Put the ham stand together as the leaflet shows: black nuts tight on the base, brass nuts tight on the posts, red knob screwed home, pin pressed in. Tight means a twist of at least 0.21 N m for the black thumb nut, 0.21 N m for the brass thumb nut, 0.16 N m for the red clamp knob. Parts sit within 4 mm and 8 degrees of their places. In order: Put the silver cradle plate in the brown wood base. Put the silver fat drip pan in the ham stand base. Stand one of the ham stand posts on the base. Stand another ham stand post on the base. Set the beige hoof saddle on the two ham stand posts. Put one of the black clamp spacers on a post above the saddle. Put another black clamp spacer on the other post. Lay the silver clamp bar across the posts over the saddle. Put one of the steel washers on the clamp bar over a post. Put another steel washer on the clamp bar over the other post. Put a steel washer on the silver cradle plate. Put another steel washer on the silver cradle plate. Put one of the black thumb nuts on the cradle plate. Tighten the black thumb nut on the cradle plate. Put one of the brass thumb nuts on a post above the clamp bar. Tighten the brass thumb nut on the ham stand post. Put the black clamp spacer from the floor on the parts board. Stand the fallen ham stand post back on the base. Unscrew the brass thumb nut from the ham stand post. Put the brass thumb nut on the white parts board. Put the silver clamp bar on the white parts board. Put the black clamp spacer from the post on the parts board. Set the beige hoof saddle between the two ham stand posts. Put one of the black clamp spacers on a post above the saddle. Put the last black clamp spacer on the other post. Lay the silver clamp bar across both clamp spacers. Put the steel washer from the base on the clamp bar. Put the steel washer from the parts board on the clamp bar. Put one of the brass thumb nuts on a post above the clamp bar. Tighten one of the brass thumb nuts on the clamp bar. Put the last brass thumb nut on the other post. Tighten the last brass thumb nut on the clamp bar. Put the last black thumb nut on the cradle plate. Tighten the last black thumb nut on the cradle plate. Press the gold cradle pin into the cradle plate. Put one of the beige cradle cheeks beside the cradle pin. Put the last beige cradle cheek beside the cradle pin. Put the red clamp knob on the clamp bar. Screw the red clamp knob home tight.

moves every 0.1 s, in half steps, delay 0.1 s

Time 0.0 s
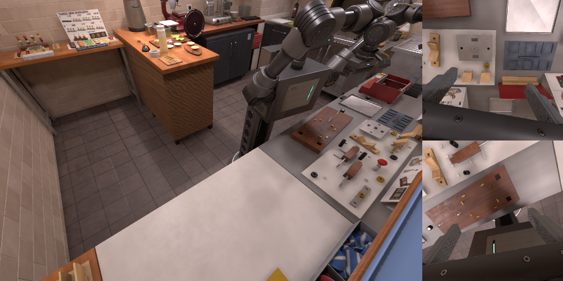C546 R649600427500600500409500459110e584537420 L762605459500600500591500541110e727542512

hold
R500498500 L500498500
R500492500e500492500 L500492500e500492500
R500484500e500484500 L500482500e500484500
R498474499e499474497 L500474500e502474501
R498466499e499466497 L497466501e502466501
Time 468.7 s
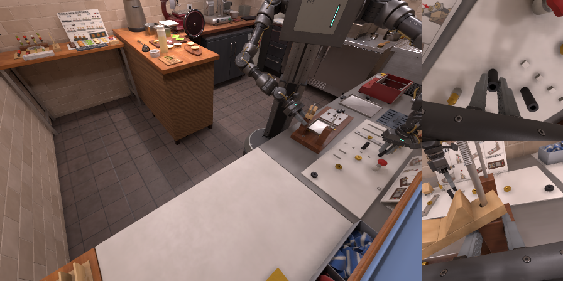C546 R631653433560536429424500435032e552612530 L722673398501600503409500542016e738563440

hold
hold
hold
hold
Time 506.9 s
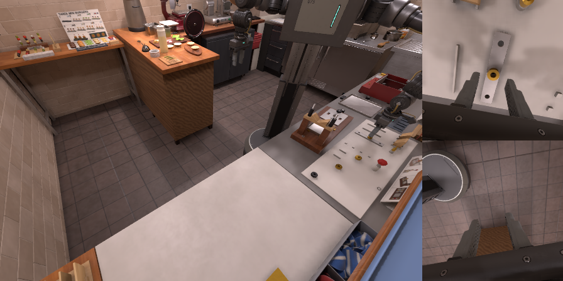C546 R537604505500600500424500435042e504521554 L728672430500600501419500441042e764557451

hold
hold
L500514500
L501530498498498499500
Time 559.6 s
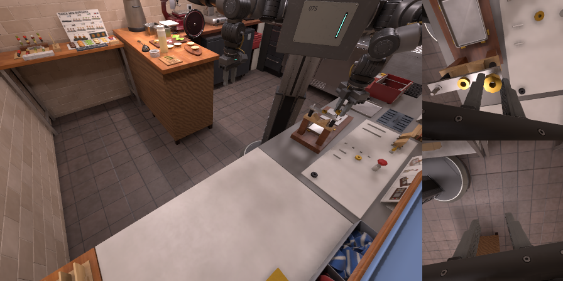C546 R521604448500600500428500431042e486521494 L647623414500600500522500402026e694526389

L500504500
L498506499501498498500
L498508499
L500508500
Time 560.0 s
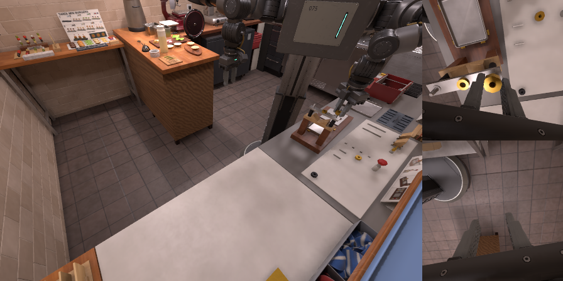C546 R522604448500600500428500431042e486521494 L646624414501600501522500403026e694526388

L502510501
L502512501
L500512500
L499510502
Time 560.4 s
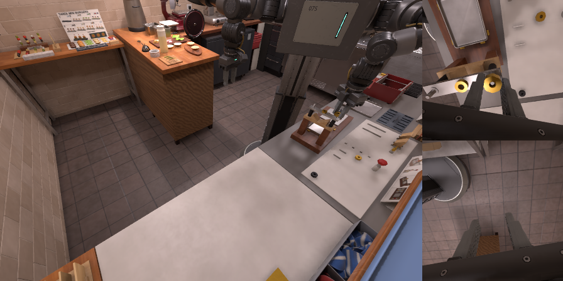C546 R521604448500600500428500431042e486521494 L647626414501600501523500403026e693528388

L500508500
hold
L500500500
hold
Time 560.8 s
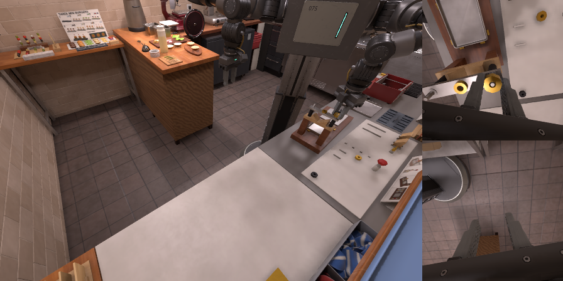C546 R521604448500600500428500431042e486521494 L646627414501600500523500403026e693529388

hold
hold
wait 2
L500500500500548500500
L500500500500594500500
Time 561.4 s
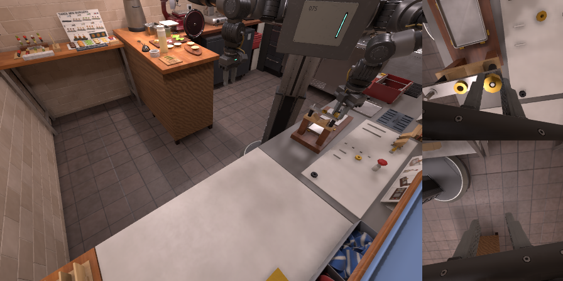C546 R521604448500600500428500431042e486521494 L646627414501600501523500403026e693529388

L500500500500624500500
L500500500500624500500e493490501
L500500500500626500500
L500500500500624500500
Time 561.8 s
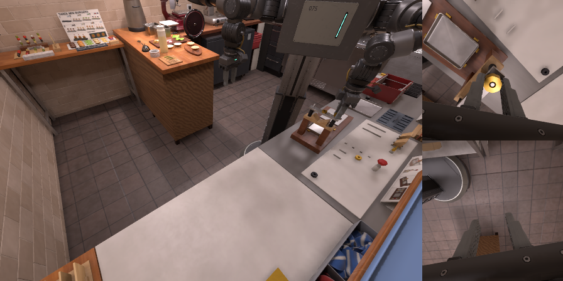C546 R521604448500600500428500431042e486521494 L646627414501600500454500411026e692529388

L500500500500624500500
L500500500500624500500
L500500500500624500500e502494501
L500500500500624500500
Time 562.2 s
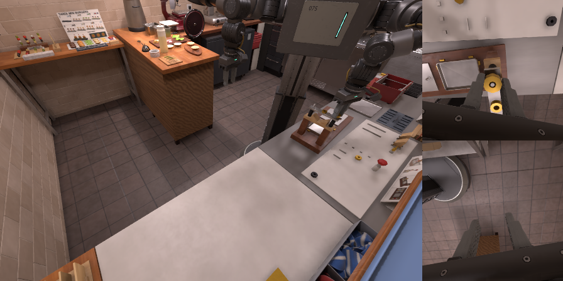C546 R521604448500600500428500431042e486521494 L646627414501600499403500475026e692529388

L500500500500626500500
L500500500500626500500e504498500
L500500500500626500500
L499500502500626500500
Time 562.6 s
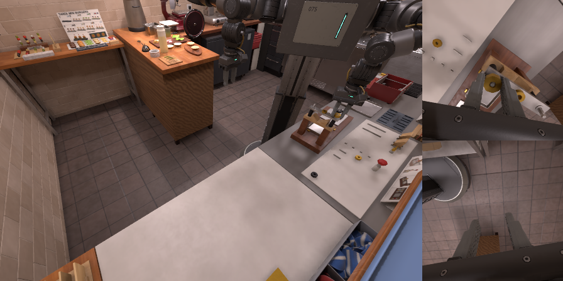C546 R521604448500600500428500431042e486521495 L646627414500600499417500555026e692528388

L499500502500624500500e503498499
L501500503500626500500
L502500501500626500500
L502500501500626500500e504498502
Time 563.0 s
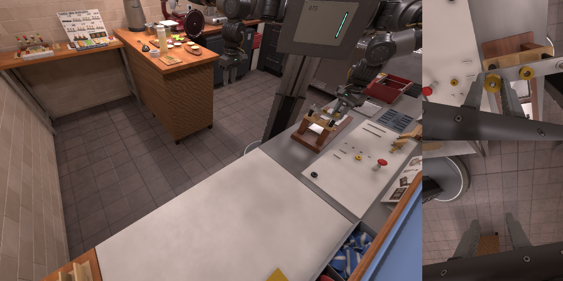C546 R521604448500600500428500431042e486521494 L646627414499600499486501599026e693528388

L500500500500624500500
L500500500500626500500
L500500500500626500500e497494501
L502500501500624500500
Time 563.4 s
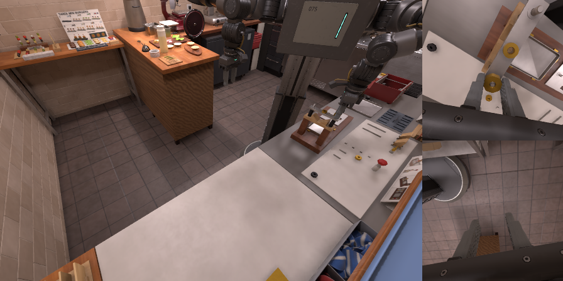C546 R521604448500600500428500431042e486521494 L646627414498600500565501576026e693528388

L502500501500624500500
L502500501500618500500e496494500
L500500500500578500500
L500500500500534500500
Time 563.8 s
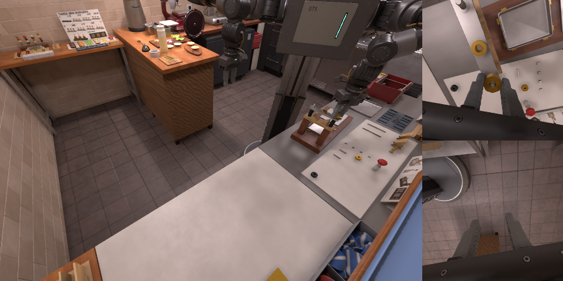C546 R521604448500600500428500431042e486521494 L646627414499600501600501504026e693526388

hold
hold
L500500500500502500514
L500500500500502500510
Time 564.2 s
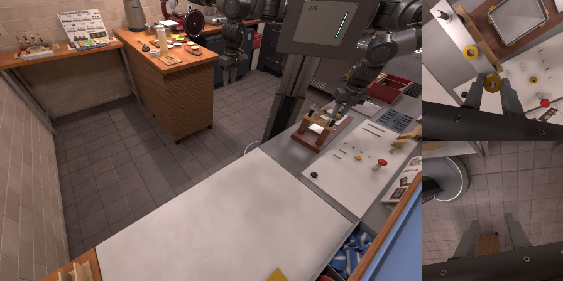C546 R521604448500600500428500431042e486521494 L646627414500600501599501489026e692526389

hold
hold
L502500501500492500500
L502500501500452500500
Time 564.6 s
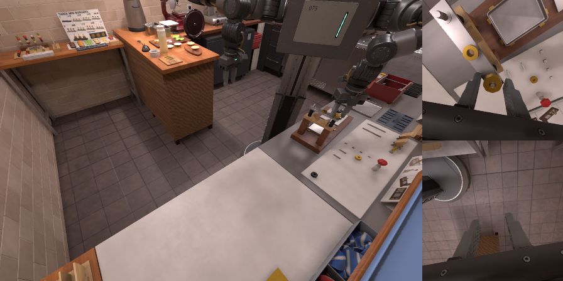C546 R521604448500600500428500431042e486521494 L646627414500600501599501488036e692526389

L500500500500410500500
L499500502500382500500
L499500502500376500500e500502500
L500500500500374500500
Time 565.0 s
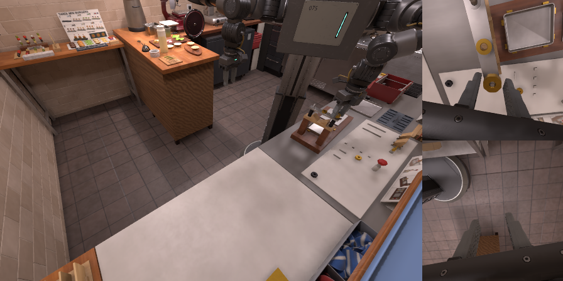C546 R521604448500600500428500431042e486521494 L646627414499600501593501537036e693527388

L500500500500376500500
L500500500500376500500e500502500
L500500500500374500500
L501500498500374500500
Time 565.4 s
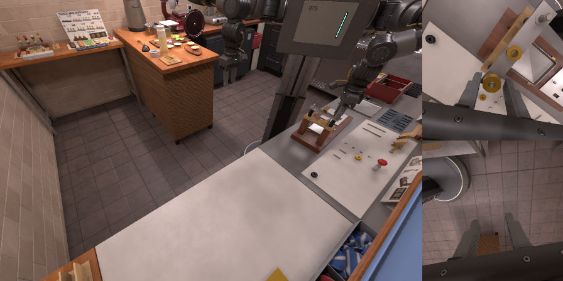C546 R521604448500600500428500431042e486521494 L646627414499600500535500594036e693528388

L500500500500374500500e496500500
L500500500500376500500
L500498500500376500500
L500500500500374500500
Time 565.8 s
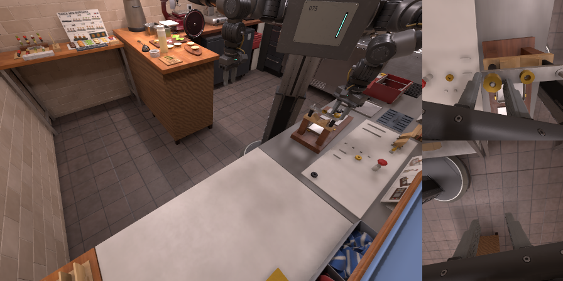C546 R522604448500600500428500431042e486521494 L646627414499600499454500589036e693528388

L502500501500374500500e496500500
L502500501500376500500
L500500500500376500500
L499500502502374501500
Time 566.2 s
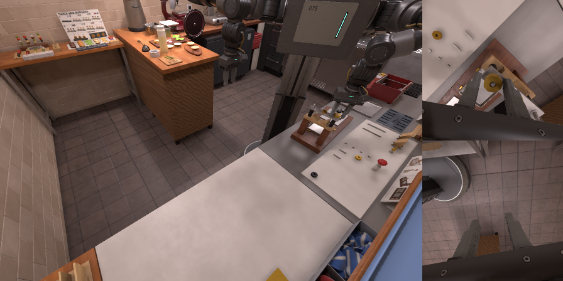C546 R521604448500600500428500431042e486521494 L646627414499600499403500525036e692528388

L500500500502374501500e500500500
L500500500502374501500
L500500500500376500500
L502500501500376500500
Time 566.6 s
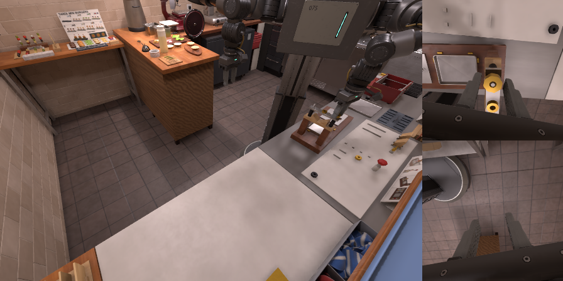C546 R521604448500600500428500431042e486521494 L646627414500600499417499444036e693529388

L500498500500374500500e500498500
L500500500502376501500
L500500500500376500500
L502500501500376500500
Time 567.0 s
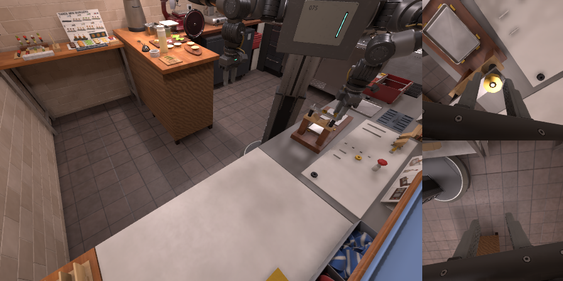C546 R521604448500600500428500431042e486521494 L646627414500600500486500401036e693529388

L502500501500382500463e502502501
L500500500499422502500
L500500500500464500500
hold
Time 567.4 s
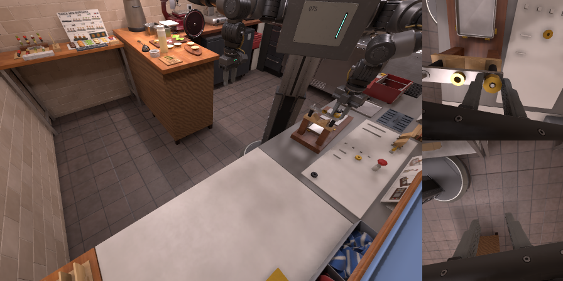C546 R522604448500600500428500431042e486521494 L646627414500600500556500417027e693530388

L500498500500508500500
L500498500500548500500
L500498500500590500500
L500498500500618500500e497494501
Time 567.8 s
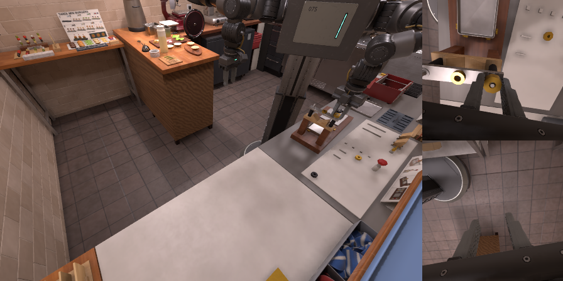C546 R521604448500600500428500431042e486521495 L646627414500600500550500414026e693530388

L499498502500624500500
L499498502500626500500
L499498502500624500500e500494500
L499498502500624500500
